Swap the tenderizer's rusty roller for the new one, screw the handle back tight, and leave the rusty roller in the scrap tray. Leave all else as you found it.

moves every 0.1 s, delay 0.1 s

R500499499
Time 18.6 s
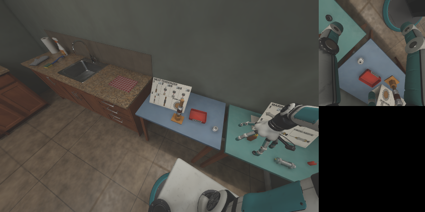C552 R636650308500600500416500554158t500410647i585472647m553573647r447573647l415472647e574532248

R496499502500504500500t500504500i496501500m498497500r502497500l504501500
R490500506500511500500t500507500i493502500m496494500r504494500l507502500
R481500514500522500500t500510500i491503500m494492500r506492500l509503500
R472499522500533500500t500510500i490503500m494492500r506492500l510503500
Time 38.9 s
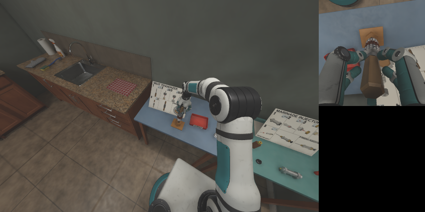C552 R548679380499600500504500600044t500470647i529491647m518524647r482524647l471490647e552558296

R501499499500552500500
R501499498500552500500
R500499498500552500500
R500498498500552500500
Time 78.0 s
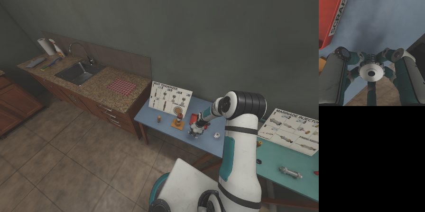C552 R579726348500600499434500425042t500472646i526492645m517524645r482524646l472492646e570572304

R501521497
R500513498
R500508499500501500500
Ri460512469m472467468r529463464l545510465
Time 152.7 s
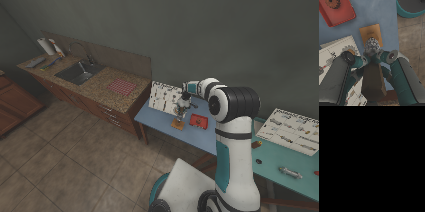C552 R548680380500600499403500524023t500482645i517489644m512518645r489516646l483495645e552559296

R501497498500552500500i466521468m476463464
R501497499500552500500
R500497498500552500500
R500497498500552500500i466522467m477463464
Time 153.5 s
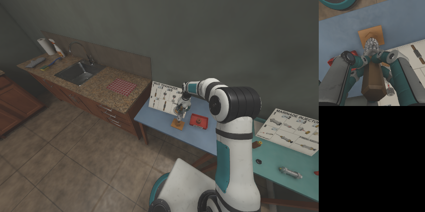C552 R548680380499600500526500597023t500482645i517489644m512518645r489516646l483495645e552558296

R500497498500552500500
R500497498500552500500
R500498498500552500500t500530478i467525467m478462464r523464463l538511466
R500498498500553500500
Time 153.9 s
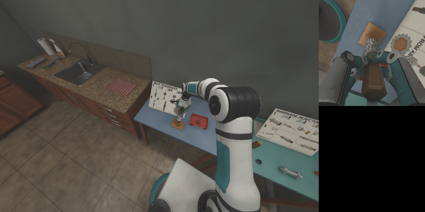C552 R548680380500600501582500558023t500482645i517490644m511519645r489516646l484495645e552558296

R501498498500553501500
R501498498500552501500
R500498498500552500500i466525466m480461463r525465462l537513466
R500498499500552500500
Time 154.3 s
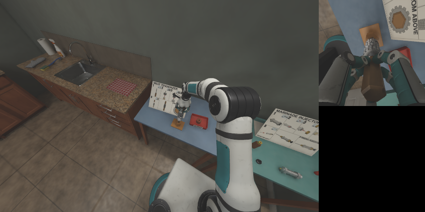C552 R548680380500600500596500472023t500483645i518492644m509520645r487514646l484493645e552558296

R500498499500552500500m482459463l536515466
R501497498500552500500m484458463r527467462
R501497497500551500500t499528479r528467462l535516467
R501497498501536501500
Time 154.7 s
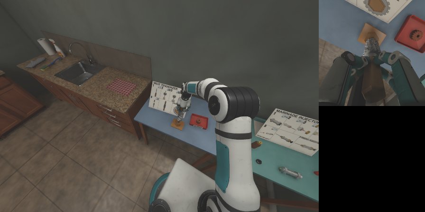C552 R548680380501600500556499417023t500483645i518493644m508520645r486514645l484492645e552559296

R501497498501515501500
R500497498500503500500t499528480i465522467m485457463l534517468
hold
Rt499526482i465519468m484458464r526469466l532515472
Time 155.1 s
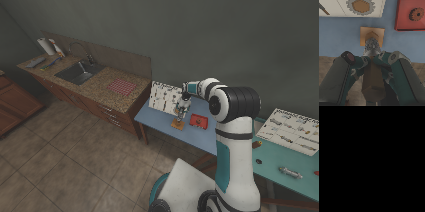C552 R548680380500600500526500403023t500483645i518493644m508520645r486514646l484493645e552558296

Rt500512493i483511489m490480488r514484488l516508490
R501497498501498500500t500499500i499500500m499500500r500499500l501500500
R501497498500496500500i501500500m501500500r500501500l499500500
R500498498500496500500m501500500
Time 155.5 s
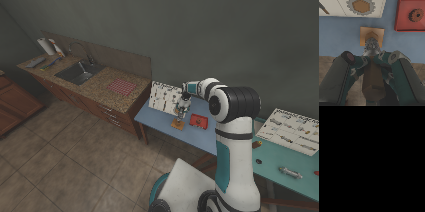C552 R548680380501600500528500404026t500481645i520492645m509522646r485515646l483492646e552558296

R500499498500491500500t500500499i500501499r500500499
R500499498500484500500t500499499i501500499m501500499r500501499l499500499
R501499498500471501500t500494500i505499500m505503500r497505500l493499500
R501499499500457501500t500490501i509498500m508504500r496509500l488498500
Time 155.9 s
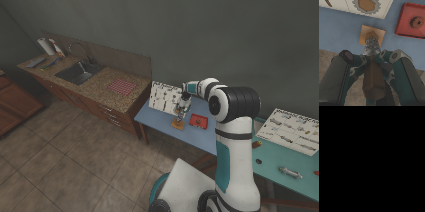C552 R548680380501600500546500411030t500479645i522492645m509524646r484516646l482492645e552558296

R501499499500450500500t500489501i509498501m510503500r497509500l487498500
R500499498500448500500t500494501i505499501m505501500r499505500l493499501
R500499498500448500500i500500501m502499500l498500501
R500498498500448500500t500501501m499498501r501500501
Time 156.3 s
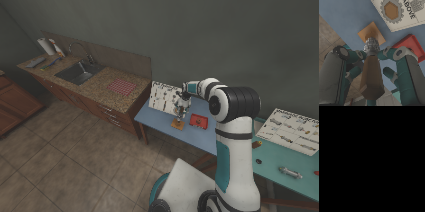C552 R548680380500600500595500467047t500469646i530490646m518526646r481524646l470490646e552558296

R500498499500448500500
R500499499500448500500t500501500
R501499498500448501500
R501499498500448501500
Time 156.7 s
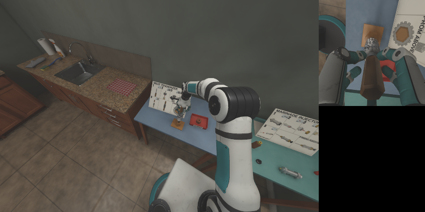C552 R548680380500600500585500553044t500470647i528491646m517525647r482524647l471490646e552558296

R501499499500448500500
R501499499500448500500
R500499499500448500500
R500498498500448500500
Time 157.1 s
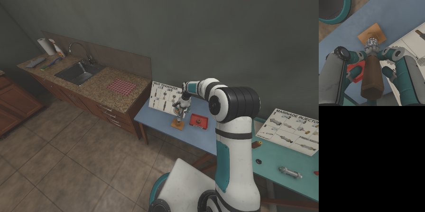C552 R548680380500600500521500598044t500470647i528491646m517524647r482524647l471490646e552559296

R500498498500448500500
R501498499500448500500
R501498499500448500500
R500499498500448500500
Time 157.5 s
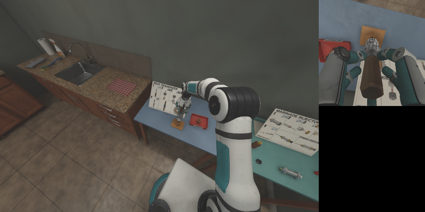C552 R548680380500600499453501588044t500470647i528491646m517524647r482524647l471490646e552559296

R500499498500448500500
R500499498500448500500
R500499498500448501500
R500499498500448501500
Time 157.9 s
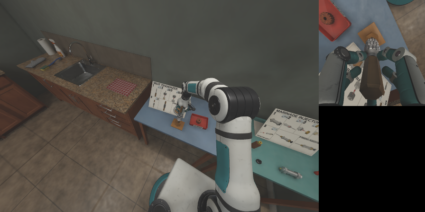C552 R548680380500600499404500529044t500470647i528491646m517524647r482524647l471490646e552559296

R501499498501448500500
R501499498501462500500
R500498498500483500500
hold
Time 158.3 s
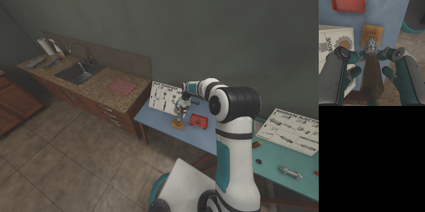C552 R548680380500600500406500466044t500470647i528491646m517524647r482524647l471490646e552558296

hold
Rm500499500
R500499498500502500500t500504500i497501500m498496500r503497500l503501500
R500499498500503500500t500507500i494502500m495493500r505494500l506502500
R501499499500504500500t500510500i491503500m494491500r506491500l509503500
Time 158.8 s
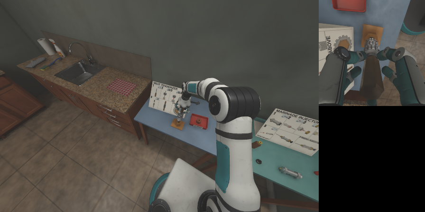C552 R548680380500600499406500466043t500471647i528491646m517523647r483524647l471490646e552558296

R501498499500505500500t500511500i489504500m493490499r507490499l511504500
R500498499500511500500t500505500i490503500m496495499r503495499l511504500
R500499498501519500500t500499499i498501500m499499499r500499499l500500499
R500500498501533500500t500515492i483506489m487483488r512482488l519505488
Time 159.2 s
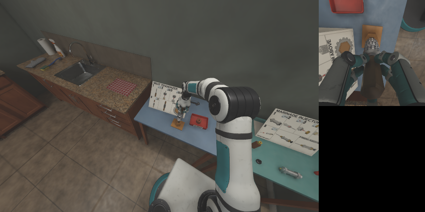C552 R548679380500600499403500476027t500479648i520493648m513517648r488519648l478493648e552559296

R500500498500545500500t500527483i468511474m477470473r521469473l535510473
R500499499500550500500t500535474i459514460m472463459r527461459l545513459
R501498498500551500500t500533475i460513462m472465460r525462460l544513460
R501498498500551500500i461513464m472466461r524462461l544512461
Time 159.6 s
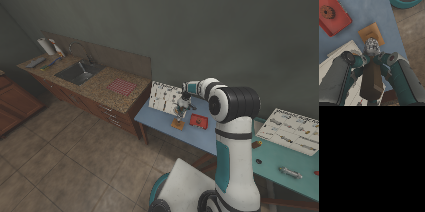C552 R548680380500600500407500536023t500480646i517494646m512514646r490517646l478494647e552559296

R501498498500551500500i461514464
R500498498500551500500
R500498499500551500500
R500498499500551500500
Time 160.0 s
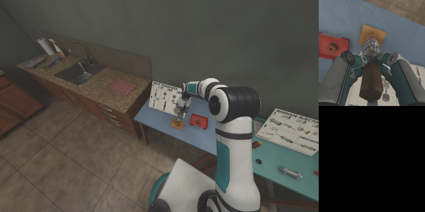C552 R548680380500600500468500595023t500481646i517494646m512514646r490517646l478494646e552559296

R501498498500551500500
R501498498500551500500t500532476r523461461l545510461
R500498498500551500500
R500498498500551500500
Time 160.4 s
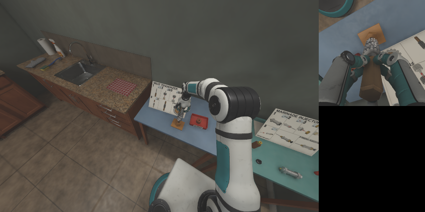C552 R548680380500600500535500594023t500481646i517494646m512514646r490517646l478494646e552559296

R500498498500551500500
R500498498500551500500
R500498499501551500500m471467461r522461461l544512460
R501498499501552500500
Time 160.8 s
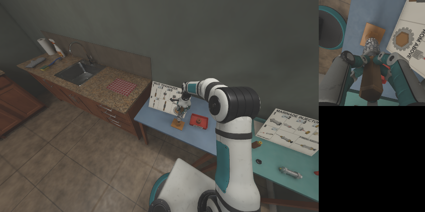C552 R548680380500600500591500542023t500481646i517494646m512514646r490517646l479493646e552559296

R501498498500552501500
R501498498500550501500
R500498499500544500500t500527482i467513473m474472471r518464470l540510469
R500498498500538500500i469514474m474473472r516464471l539508470
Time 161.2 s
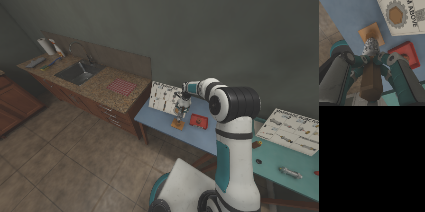C552 R548680380500600500591500459022t500481646i516493645m513513646r491518646l479494646e552559296

R500498498500530500500t500529480i467517470m471472467r517459465l539514466
R500498498501522500500t500531477i464518465m469470462r519457459l541516461
R500498498501512500500m467471462r517455459l541515461
Ri466521465r514454459l542512461
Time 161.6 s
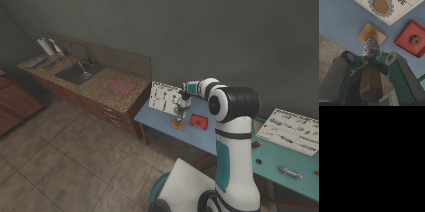C552 R548680380500600500570500428023t500482645i515490645m515511646r495520646l481493645e552559296

Ri466522466m465472462r512454461l542511461
R501498498500501500500
Rt501530478i467523466m464473462r511453460
R500498498500504500500
R500498498500514500500t501530478i468524466r510452459l543510460
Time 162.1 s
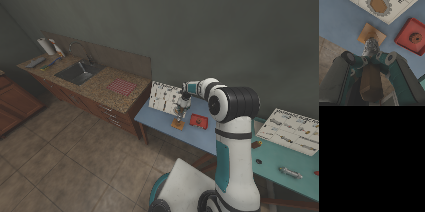C552 R548680380500600500568500426023t500482645i515490645m516511646r495521646l481494645e552559296

R501498497501522500500
R501498497501516500500t501530478i469526467m462475462r508451459l544508459
Rt502530478i470527468r505449459l544505459
Rt502530478i471529468m460477462l544503460
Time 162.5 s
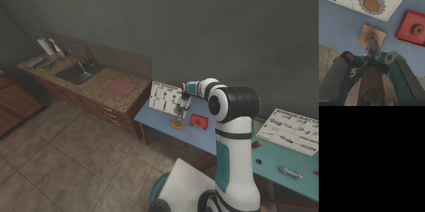C552 R548680380501600500552500415024t500482645i514489645m518509646r499522645l481497645e552559296

Rt502530478m459478462l544502461
R501497497500501500500t501522486i474522476m467478471r509456465l535503474
R501497497500497500500t500507497i492506496m491493495r504485493l511501495
R501497497500492500500t500499500i500500501m500500501r500501500l500501500
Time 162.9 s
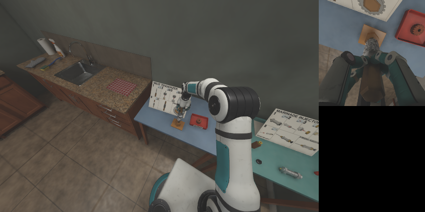C552 R548680380500600500554500416024t500482645i514489645m518509646r499522645l481496645e552559296

R501497497500491500500i501500500m500501500l500501500
R501498498500492500500t500500499m500501499r499501500l500501499
R501499498500494500500i500501499r499501500l500501499
R501497498500496500500t500498499i502500499m501502499r497503500l498500499
